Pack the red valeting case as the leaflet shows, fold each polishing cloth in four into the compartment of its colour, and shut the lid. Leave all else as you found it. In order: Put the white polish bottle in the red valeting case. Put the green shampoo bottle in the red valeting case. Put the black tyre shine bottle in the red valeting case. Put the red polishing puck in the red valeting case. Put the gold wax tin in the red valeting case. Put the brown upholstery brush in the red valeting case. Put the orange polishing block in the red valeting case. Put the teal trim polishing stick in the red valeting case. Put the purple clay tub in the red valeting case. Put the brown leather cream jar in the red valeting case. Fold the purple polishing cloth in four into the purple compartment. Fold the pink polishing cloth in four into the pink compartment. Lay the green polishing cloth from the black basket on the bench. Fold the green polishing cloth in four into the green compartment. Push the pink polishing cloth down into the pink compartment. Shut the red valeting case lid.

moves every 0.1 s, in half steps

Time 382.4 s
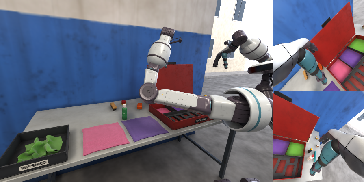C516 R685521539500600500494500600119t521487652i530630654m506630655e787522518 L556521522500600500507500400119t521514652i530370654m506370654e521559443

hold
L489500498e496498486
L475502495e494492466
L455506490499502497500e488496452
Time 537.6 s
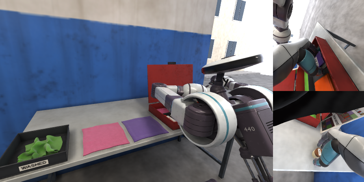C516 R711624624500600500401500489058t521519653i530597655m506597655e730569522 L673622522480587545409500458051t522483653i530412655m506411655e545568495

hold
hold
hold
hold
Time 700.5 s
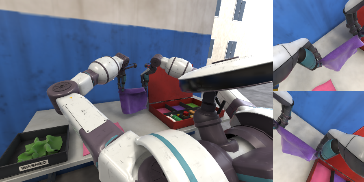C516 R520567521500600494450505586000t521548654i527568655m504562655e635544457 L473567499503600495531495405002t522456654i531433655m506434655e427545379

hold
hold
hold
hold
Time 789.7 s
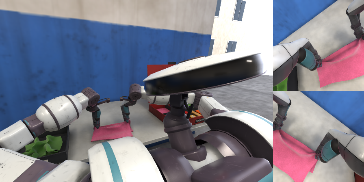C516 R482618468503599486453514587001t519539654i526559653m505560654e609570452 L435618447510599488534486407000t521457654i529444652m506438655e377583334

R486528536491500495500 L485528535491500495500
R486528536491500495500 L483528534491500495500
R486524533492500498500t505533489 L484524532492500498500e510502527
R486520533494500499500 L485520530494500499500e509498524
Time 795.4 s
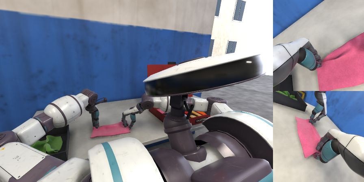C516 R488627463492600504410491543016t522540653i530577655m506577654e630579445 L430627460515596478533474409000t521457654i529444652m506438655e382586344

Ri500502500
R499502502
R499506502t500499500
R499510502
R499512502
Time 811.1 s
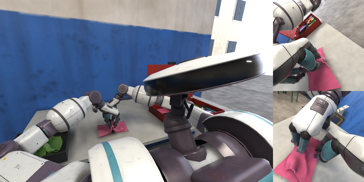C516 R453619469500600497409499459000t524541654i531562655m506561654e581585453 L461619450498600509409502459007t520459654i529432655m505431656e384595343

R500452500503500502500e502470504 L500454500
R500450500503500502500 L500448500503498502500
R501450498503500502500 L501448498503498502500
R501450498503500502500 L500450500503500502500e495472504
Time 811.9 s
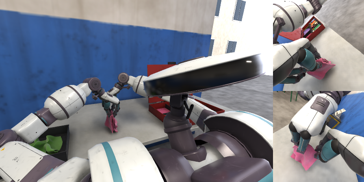C516 R453598469498600502409499460000t524541654i532562655m506561654e580574454 L461598450495599514409501459007t520459654i529432655m505431656e383585346

R500452500e499468502 L500448500503500502500
R502450501503500502500e497470501 L500450500503500502500
R500452500e496474500 L500452500503500502500
R500454500503498502500 L501454498
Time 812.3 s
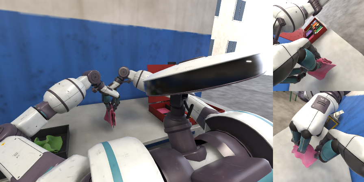C516 R453587469496600504409498459000t524541654i532562655m506561654e580568455 L461587450494598517409501459007t520459654i529432655m505431656e384580348

R500464500 L501462498502500501500
R499470502503500499500 L500468500
R499478502503500499500 L501478498502500501500
R500490500 L501488498
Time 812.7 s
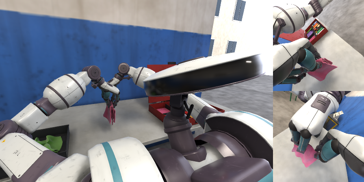C516 R453581469496600506409499459000t524541654i532562655m506560654e579565454 L461581450494598518409501460007t520459654i529432655m505431656e384577349

hold
hold
hold
hold
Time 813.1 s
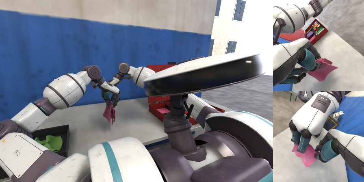C516 R453581469496600506409499459000t524541654i532562655m506560654e579564454 L461581450494598518409501460007t520459654i529432655m505431656e384577350

hold
hold
hold
hold
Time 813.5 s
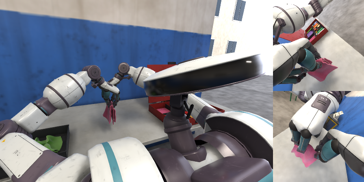C516 R453581469496600506409499459000t524541654i532562655m506560654e579564454 L461581450494598518409501460007t520459654i529432655m505431656e384577350

hold
hold
hold
hold
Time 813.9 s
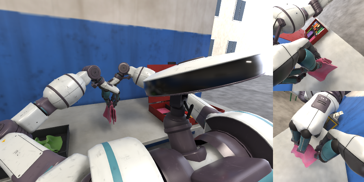C516 R453581469496600506409499459000t524541654i532562655m506560654e579564454 L461581450494598518409501460007t520459654i529432655m505431656e384577350

hold
hold
hold
hold
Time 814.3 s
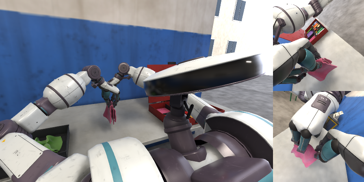C516 R453581469496600506409499459000t524541654i532562655m506560654e579564454 L461581450494598518409501460007t520459654i529432655m505431656e384577350

hold
hold
hold
hold
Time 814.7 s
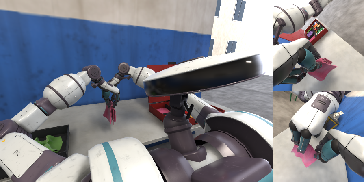C516 R453581469496600506409499459000t524541654i532562655m506560654e579564454 L461581450494598518409501460007t520459654i529432655m505431656e384577350

hold
hold
hold
hold
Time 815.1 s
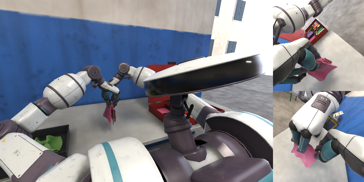C516 R453581469496600506409499459000t524541654i532562655m506560654e579564454 L461581450494598518409501460007t520459654i529432655m505431656e384577350

hold
hold
B500499500
B501496500
B502491500
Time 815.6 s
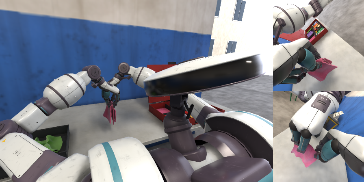C516 R453581469496600506409499459000t524541654i532562655m506560654e580564455 L462581450494598518409501460007t520459654i529432655m505431656e385577350

B504485500
B505480500
B507475500
B508471500
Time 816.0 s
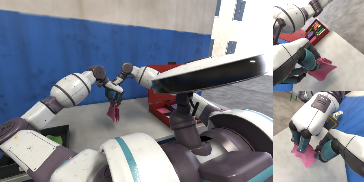C516 R460581474497600506409499459000t524541654i532562655m506560654e586564460 L468581455494598518409501460007t520459654i529432655m505431656e391577355

B509467500
B509465500
B509463500
B509463500
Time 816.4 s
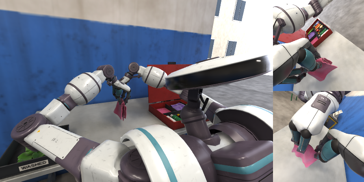C516 R472581484496600506409499459000t524541654i532562655m506560654e598564469 L480581465494598518409501460007t520459654i529432655m505431656e403577364

B509463500
B509465500
B509467500
B508470500
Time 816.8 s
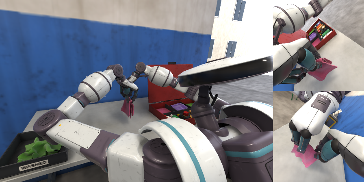C516 R484581494496600506409499459000t524541654i532562655m506560654e610564479 L492581475493598518409501460007t520459654i529432655m505431656e415577374

B507473500
B506478500
B505483500
B503489500
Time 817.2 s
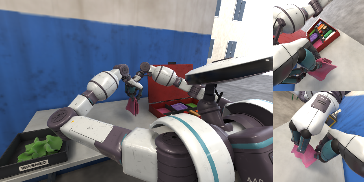C516 R492581500496600506409499459000t524541654i532562655m506560654e618565486 L500581481493598518409501460007t520459654i529432655m505431656e423577381

B501495500
hold
hold
hold
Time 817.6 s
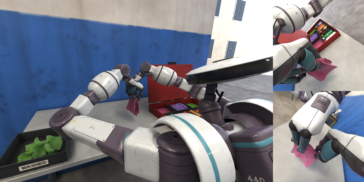C516 R493581500496600506409499459000t524541654i532562655m506560654e619565486 L501581481494598518409501460007t520459654i529432655m505431656e424577381

hold
hold
hold
hold
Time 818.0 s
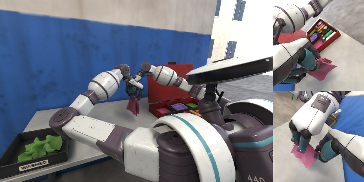C516 R493581501496600506409499459000t524541654i532562655m506560654e619564486 L501581482494598518409501460007t520459654i529432655m505431656e424577381

R500500500 L500500500
R500500500 L500500500
hold
hold
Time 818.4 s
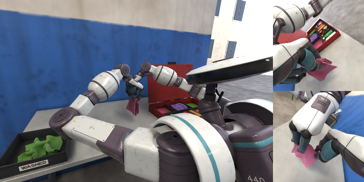C516 R493581501496600506409499459000t524541654i532562655m506560654e619564486 L501581482494598518409501460007t520459654i529432655m505431656e424577381

hold
hold
hold
hold
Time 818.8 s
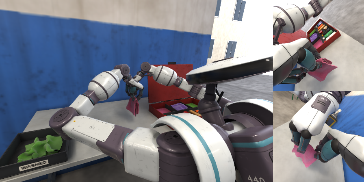C516 R493581501496600506409499459000t524541654i532562655m506560654e619564486 L501581482494598518409501460007t520459654i529432655m505431656e424577381

hold
hold
hold
hold
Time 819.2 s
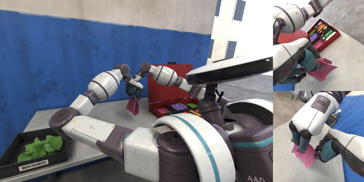C516 R493581501496600506409499459000t524541654i532562655m506560654e619564486 L501581482494598518409501460007t520459654i529432655m505431656e424577381

R504502505 L504500505
R509502512 L510500510
R518504522 L520502518
R523504525 L524504523
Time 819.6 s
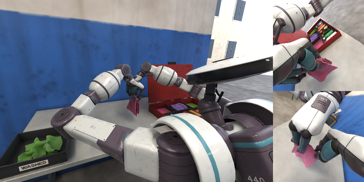C516 R494581503496600506409499459000t524541654i532562655m506560654e620565486 L503582484494598518409501460007t520459654i529432655m505431656e425577384

R529506530 L527506529
R530508531 L529506530
R530510531 L530508531
R531510530500500500500e523502500 L531508530
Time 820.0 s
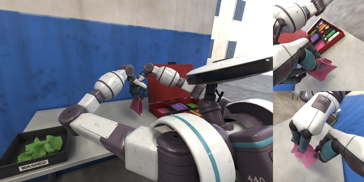C516 R500583508496600506409499459000t524541654i532562655m506560654e624567486 L508583489494598518409501460007t520459654i529432655m505431656e430577391

R531508530 L530508529
R531510530 L532510528
R531512527 L532512528
R532514528 L532512528e518498524
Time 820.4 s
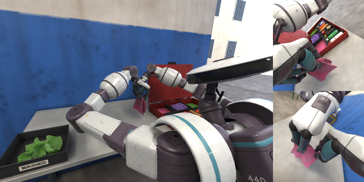C516 R506585514496600505409499459000t524541654i532562655m506560654e629568486 L515585495494598517409501460007t520459654i529432655m505431656e434578397

R533514526 L532512525
R534514524 L533512523
R535512523 L534512522
R535514523e529504498 L536514521
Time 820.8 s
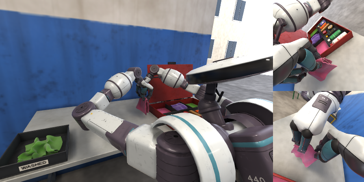C516 R515588520496600505409499459000t524541654i532562655m506560654e634570486 L523588501494598517409501460007t520459654i529432655m505431656e439578402

R535514520e529502498 L537516519
R535514520e527506497 L537516519
R536514518e528508495 L537514516
R537518516 L538518515
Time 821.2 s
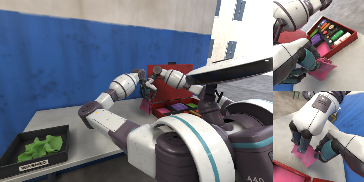C516 R522591524496600505409499459000t524541654i532562655m506560654e639571486 L531591506494598517409501460007t520459654i529432655m505431656e444579408

R537520516 L537520516
R536522518500500500500 L537520516
R536522518 L537520516e520502518
R537522516 L535522515
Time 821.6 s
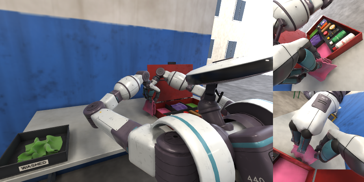C516 R530595528496600505409498459000t524541654i532562655m506560654e645574485 L538595509494598517409501460007t520459654i529432655m505431656e448580412

R535520515 L536520514
R536518518 L536518514
R536520518e526504494 L537518516
R537522516e526504494 L537520516
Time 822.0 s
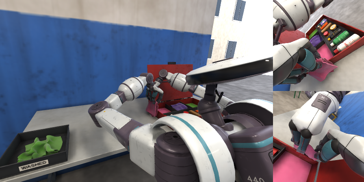C516 R537599531496600505409498459000t524541654i532562655m506560654e650576484 L546599512494598518409501460007t520459654i529432655m505431656e453581416

R537522516e525506493 L535522515
R532522516 L536522514
R532524516 L533524514
R533526514 L533528514
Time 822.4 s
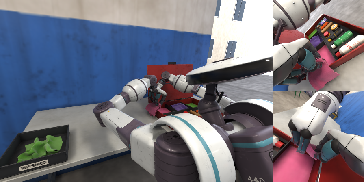C516 R545604534496600505409498459000t524541654i532562655m506560654e655578482 L553604516493598518409501460007t520459654i529432655m505431656e459583420

R535524515 L533528514i500511496
R533526514 L536528514
R532526516 L533526514
R532526516 L531526513e521506512
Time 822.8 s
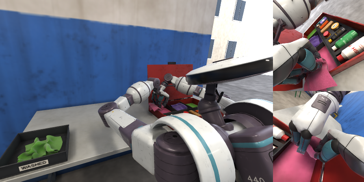C516 R552610538496600505409498459000t524541654i532562655m506560654e659581481 L560610519493598517409501460007t520459654i530432655m505431656e464586423

R532526516 L531526513e521504512
R533526514 L530526515
R535524515 L533526514
R537522516e521502491 L535522515
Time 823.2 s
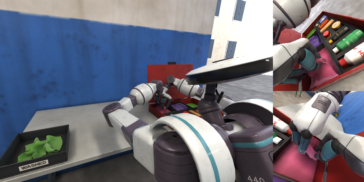C516 R559615541496600505409498459000t524541654i532562655m506560654e663583479 L567615522493598517409501460007t520459654i530432655m505431656e470587426

R538518515e521500491 L537518516
R536514514e518502492 L539516516
R537512516e517502494 L536514514502500501500
R534510517 L533510514
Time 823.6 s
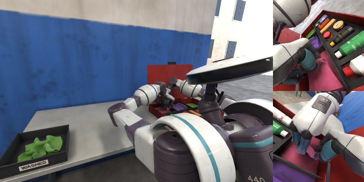C516 R567618544496600505409498459000t524541654i532562655m506560654e667584478 L575618525493598518409501460007t520459654i530432655m505431656e477588430

R529506514 L529506514
R524504511 L526504510
R518504508 L519502506
R513502505 L514502503
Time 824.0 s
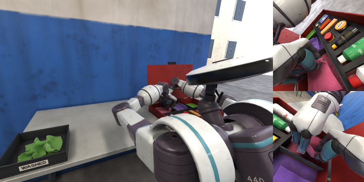C516 R572619546496600505409498459000t524541654i532562655m506560654e669584477 L580619528493598518408501460007t520459654i530432655m505431656e482588432

hold
L502500501
hold
hold
R502500501
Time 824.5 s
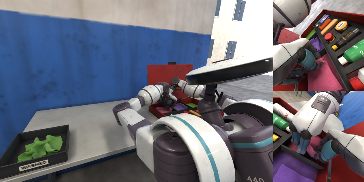C516 R573619547496600505409499459000t524541654i532562655m506560654e669584477 L581620528493598518409501460007t520459654i530432655m505431656e482588432

hold
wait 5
L500498500
hold
hold
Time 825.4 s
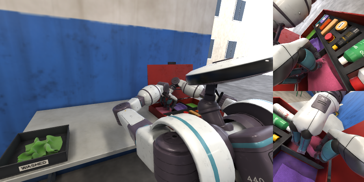C516 R573619547496600505409499459000t524541654i532562655m506560654e669584477 L581619528493598518409501460007t520459654i530432655m505431656e482588432

hold
R497500501t500526491i497485494m500495497 L497498498t502485496i499509497m501506497
R496498500t499513495i498499498m500506499 L495496497t502494497i500499498m500498498
R494494499t498498499i499514501m500520502 L495494497t501504499i500489499m500489499
R494492499t498492500i500519501m500517501 L495490497t501508500i500487500m500488499
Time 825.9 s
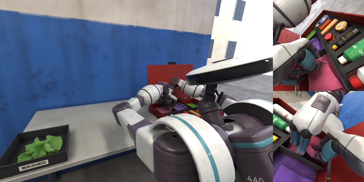C516 R572618547496600505409499459008t522541653i530568656m506572655e669584477 L580618528493598518408501460015t521460653i530426654m505424655e482588432

R497488498t499490500i500520499m500515500 L495488497t501510500i500486500m500488499
R497484498i500517499m500508499 L497484498i500492500
R497478498t500497500i500505499 L498478499t500502500i500497500m500498500
R498472499 L498470499i500501500e497478501
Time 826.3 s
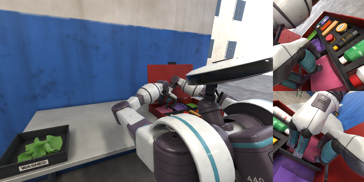C516 R571615546496600506409499459032t521532653i530586655m506583654e668583477 L580614527493598518409501460032t521468653i530415655m506416654e481587432

R503460499i500497500 L495458497e495470501
R505446499 L493442492500498500500e493466500
R506434497500504500500 L487432483498494499500e484464496
R505424491500508500500 L477426475499488497500
